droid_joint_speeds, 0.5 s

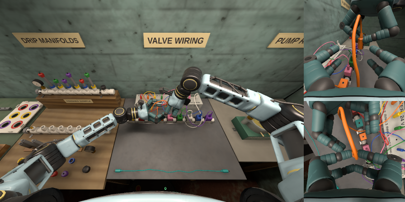R joints 72 44 -72 113 81 -86 85, 446 -91 216, 9 22 -97, 95 -32 1, 5, tips 19 -10 107, 19 12 107, -19 4 106, -19 -4 106. L joints 30 35 -57 98 136 -29 -2, 462 -58 205, 20 -98 -2, -98 -20 1, 64, tips 19 40 123, 19 -40 123, -19 -40 123, -19 40 123. Torso joints 752. Base. Head 0 49. Camera 132 0 649, 66 0 -75, 0 -100 0

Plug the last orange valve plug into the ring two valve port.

[0.00, 0.00, 0.00, 0.00, 0.00, 0.00, 0.00, 1.00, 0.000, 0.000, 0.000, 0.000, 0.000, 0.000, 0.000, 0.000, 0.000, 0.000, 0.000, 0.000, -0.08, 0.24, 0.17, 0.11, 0.11, -0.15, 0.00, 0.43, 0.000, 0.000, 0.000, 0.000, 0.000, 0.000, 0.000, 0.000, 0.000, 0.000, 0.000, 0.000, 0.000, 0.000, 0.000, 0.000, 0.00, 0.00]
